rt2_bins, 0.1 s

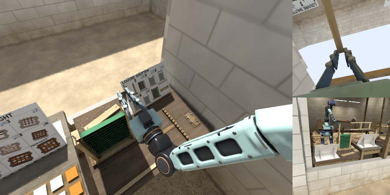R 665 136 549, 100 1 1, -1 100 -1, 21. Base. Camera 355 241 948, 51 -34 -79, -54 -84 1

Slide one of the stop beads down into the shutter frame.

0 128 128 111 128 128 128 255 128 128 128
